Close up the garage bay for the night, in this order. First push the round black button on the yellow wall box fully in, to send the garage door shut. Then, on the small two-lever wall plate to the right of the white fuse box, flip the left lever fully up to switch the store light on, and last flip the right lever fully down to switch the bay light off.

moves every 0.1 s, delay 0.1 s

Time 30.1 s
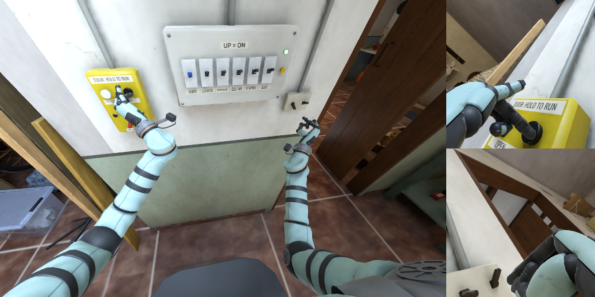C544 R581584379488474596584446496000t518537567i515540604m505537562e552626270 L425553364471478593575556537000t543426576i515465602m505463562e422609276

Lt483535491i497500500
Lt483534491
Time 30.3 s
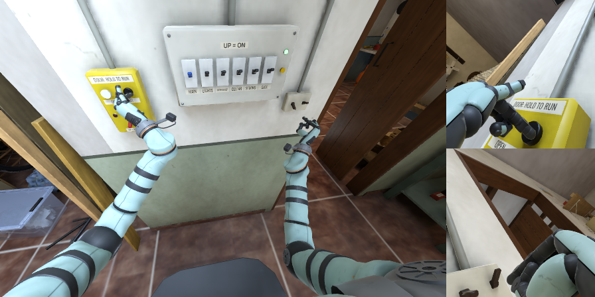C544 R581584379488474596584446496000t518537567i515540604m505537562e552626270 L425553364471478593575556537000t543426576i515465602m505463562e422609276

Lt485533492
Lt485533491
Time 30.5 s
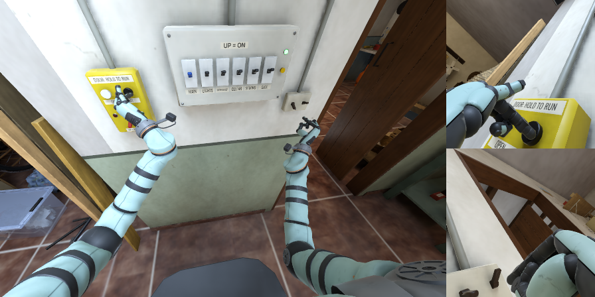C544 R581584379488474596584446496000t518537567i515540604m505537562e552626270 L425553364471478593575556537000t543426576i515465602m505463562e422609276

Lt484533491
Lt485534491i497500500
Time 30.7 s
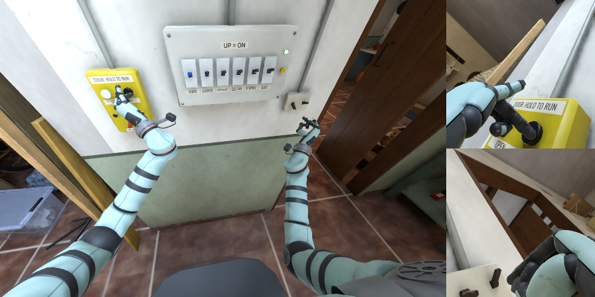C544 R581584379488474596584446496000t518537567i515540604m505537562e552626270 L425553364471478593575556537000t543426576i515465602m505463562e422609276

Lt484534491
Lt485533492
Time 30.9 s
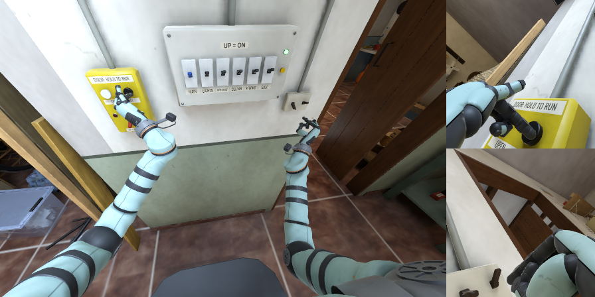C544 R581584379488474596584446496000t518537567i515540604m505537562e552626270 L425553364471478593575556537000t543426576i515465602m505463562e422609276

Lt485533491
Lt483535491
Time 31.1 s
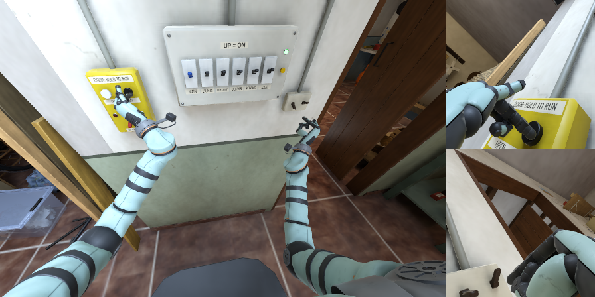C544 R581584379488474596584446496000t518537567i515540604m505537562e552626270 L425553364471478593575556537000t543426576i515466602m505463562e422609276

Lt483535490
Lt485533491
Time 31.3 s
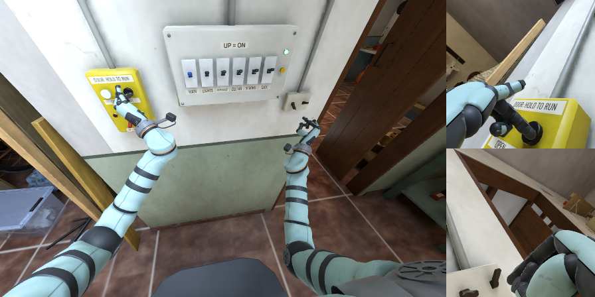C544 R581584379488474596584446496000t518537567i515540604m505537562e552626270 L425553364471478593575556537000t543426576i515466602m505463562e422609276

Lt485533492
Lt483535490
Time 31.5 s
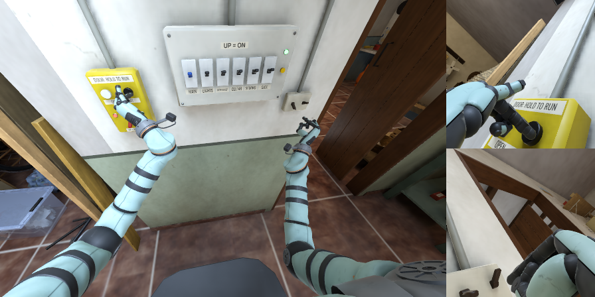C544 R581584379488474596584446496000t518537567i515540604m505537562e552626270 L425553364471478593575556537000t543426576i515466602m505463562e422609276

R493501512 L497499497t485533491
R485503528 L497498485t485533491
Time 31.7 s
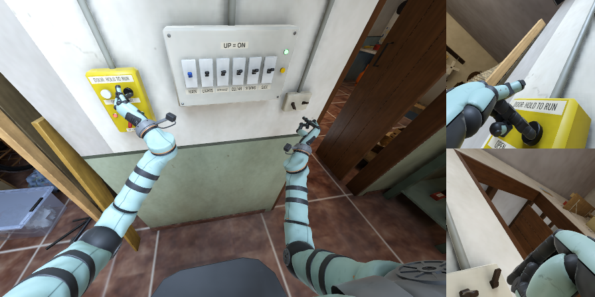C544 R581584379488474596584446496000t518537567i515540604m505537562e552625272 L425553364471478593575556536000t543426576i515464603m505463562e422610275

R485502531 L497498471t484535491e490511483
R491498524 L497500460t485534491i496502499e488514476
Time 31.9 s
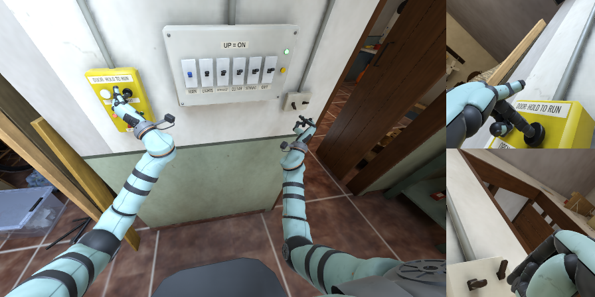C545 R578585386488474596584446496000t518537567i515540604m505537562e553623276 L424553359471479593575556536000t543426576i515461604m505463562e420612270

R496491513 L496502452t485533492i495501499e489517470
R499485503 L494505450t484535490i495501499e488517466
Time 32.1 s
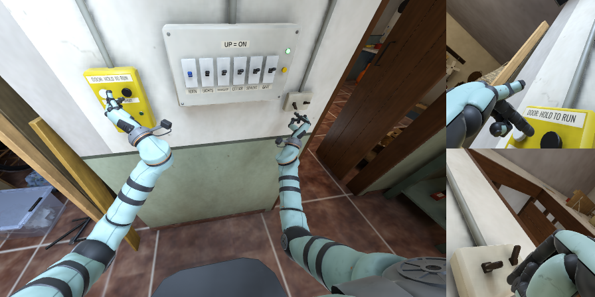C545 R576585390488474596584446496000t518537567i515540604m505537562e553621279 L424554349471479593575556536000t543426576i514459605m505463562e418616263

R500483499 L493507457t484535491i496501499
R500484500 L493506468t485534492i496504498
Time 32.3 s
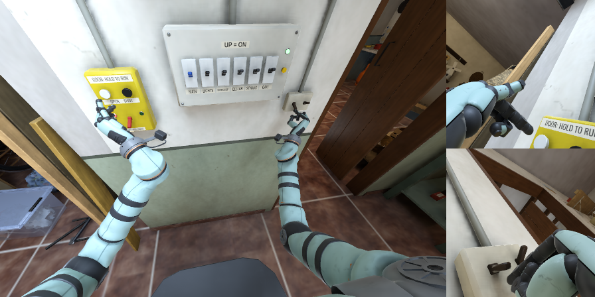C545 R576582392488474596584446496000t518537567i515539604m505537562e551620281 L422555339471479593575556536000t542426576i514457605m505463562e415619256

R499488501 L495504482t485534491
L497501493t485534491i496503499
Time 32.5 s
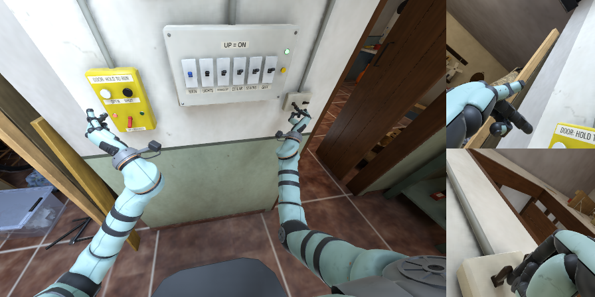C544 R576578392488474596584446496000t518537567i515539604m505537562e551620282 L421557334471479593575556536000t542426576i514456605m505463562e414621252

Lt485534491
Lt484535490
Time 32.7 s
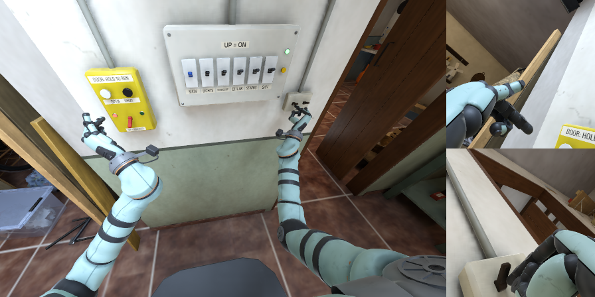C545 R576578392488475596584446496000t518537567i515539604m505537562e550620282 L420557333471479593575556536000t542426576i513455606m505463562e414621252

L500499498t485534491
Lt485534491
Ri500503501 Lt484536490
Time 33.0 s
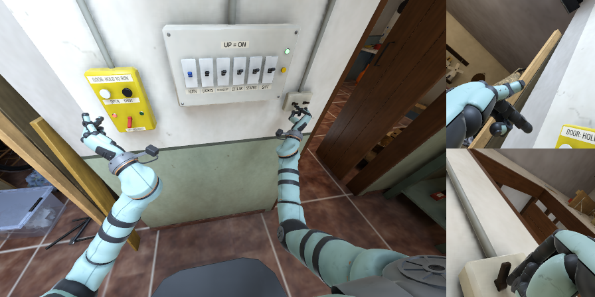C545 R576578392488474596584446496000t518537567i515538604m505537562e550620282 L420557333471478593575556536000t542426576i513455606m505463562e414621251

L499499498t484536490i496505498
Ri499504501 Lt485535491
Ri499504501 Lt485534491
Lt484536490i496504498
Lt485535491i496504498
R500497496 L500499499t485535491i496505498
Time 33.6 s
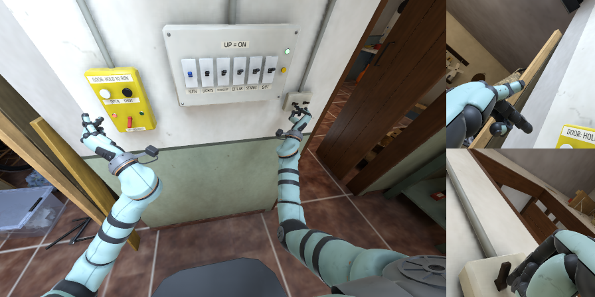C545 R576578392488474596584446496000t518537568i515538604m505537562e550620282 L420557333471478593575556536000t542426576i513455606m505463562e414621251

R503497489i499505502 Lt484536490i496503499
R508496483 Lt485535491
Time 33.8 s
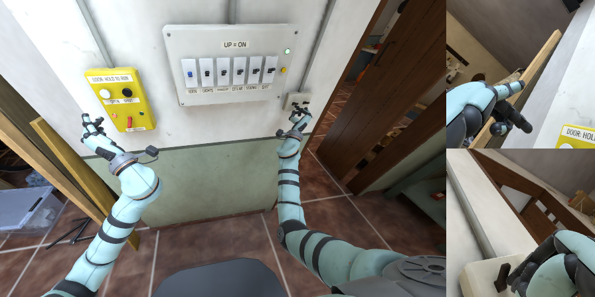C545 R577578390488474596584446496000t518537568i515540604m505537562e550621280 L421557333471478593575556536000t542426576i513454606m505463562e414621251

R518488485i500502501 Lt485535491i496505498
R525480493i500499500 Lt484536490i497505498
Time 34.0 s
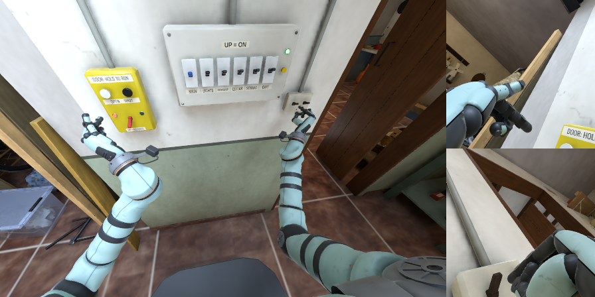C545 R581576387488475596584446496000t518537567i514543605m505537562e551622279 L421557333471478593575556536000t542426576i513454606m505463562e414621251

R524480503i500498499 Lt484536490
R519484510 Lt485535491i496505498
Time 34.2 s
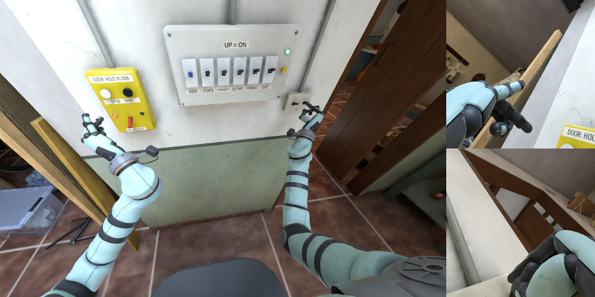C545 R586571388488474596584446496000t518537567i514541605m505537562e553620281 L420557333471478593575556536000t542426576i513455606m505463562e414621252

R510491515 Lt485535491i496504499
R502497515 Lt485535491
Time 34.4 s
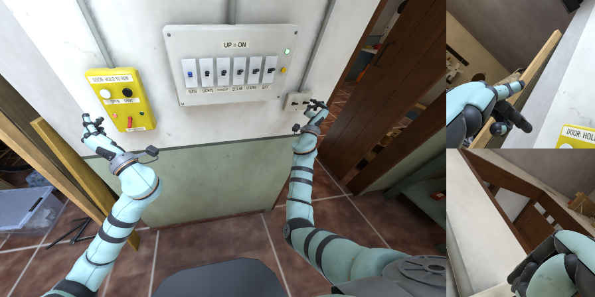C545 R588570391488474596584446496000t518537567i514540604m505537562e556618285 L420557333471479593575556536000t542426576i513453606m505463562e414621251

R500506509 L499499498t485535491
R499512503 Lt484536490i496504498
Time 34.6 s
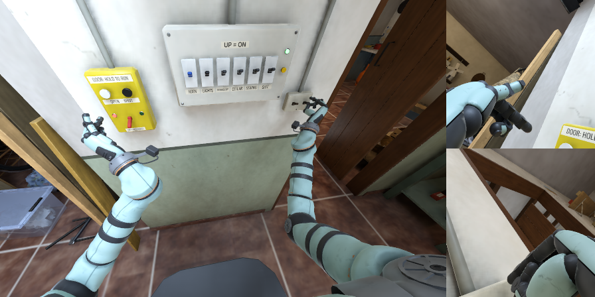C545 R589571393488474596584446496000t518537567i514541604m505537562e558618286 L420557333471479593575556536000t542426576i513454606m505463562e414621251

R500514499 Lt485535491i496502499
R500512498i499503501 Lt485535491
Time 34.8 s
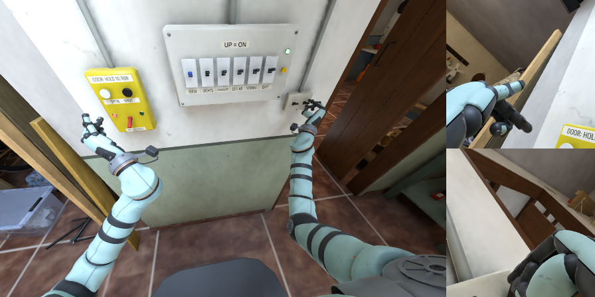C545 R589574394488474596584446496000t518537567i514541605m505537562e559618285 L420557333471478593575556536000t542426576i513454606m505463562e414621251

R500506499 Lt484536490
Lt484536490i497506498
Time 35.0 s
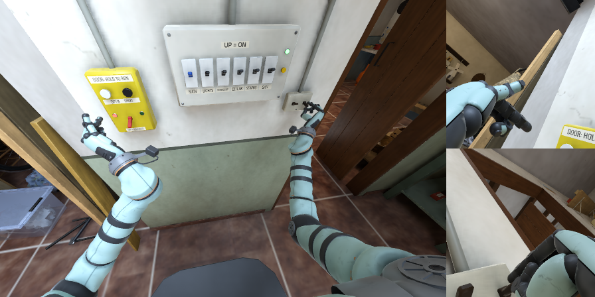C545 R589576394488474596584446496000t518537567i514543605m505537562e560618285 L420557333471478593575556536000t542426576i513452607m505463562e414621251

Ri500497499 Lt485535491
Ri501496499 Lt485535491
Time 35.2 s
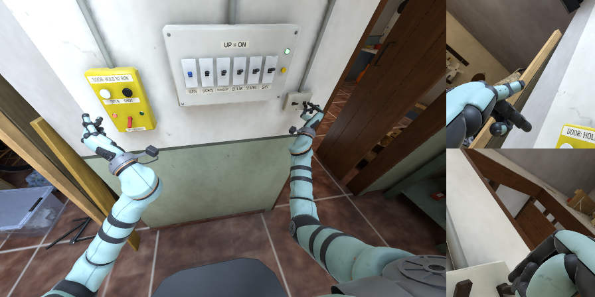C545 R589577394488474596584446496000t518537567i514543605m505537562e560618285 L420557333471479593575556536000t542426576i513453606m505463562e414621251

Lt484536490
Ri500499500 Lt485535491
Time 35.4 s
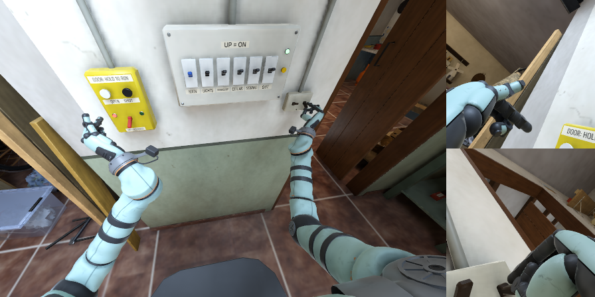C545 R589576394488474596584446496000t518537567i515540605m505537562e560618285 L420557333471478593575556536000t542426576i513454606m505463562e414621251

R499498498 Lt485535491
R498497497 Lt484536490
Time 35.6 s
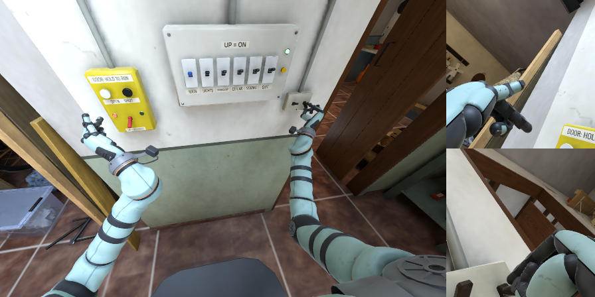C545 R588576394488474596584446496000t518537567i514540605m505537562e559618285 L420557333471478593575556536000t542426576i513454606m505463562e414621251

R498497497 Lt485535491
Lt485534491
